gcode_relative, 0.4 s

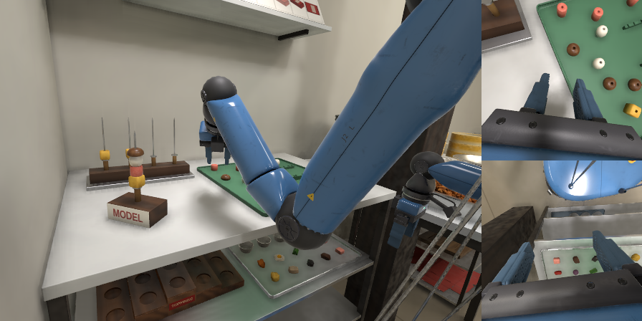R 192 -224 756, 7 0 -100, 0 100 0, 94. L 575 176 946, 47 -34 -82, -59 -81 -1, 40. Camera -2 560 1129, 75 -61 -26, -62 -78 6

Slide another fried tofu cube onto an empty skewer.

T2 G91 G1 X-56.1 Y-63.6 Z-17.1 A0.0 B0.1 C-9.3 S39.8
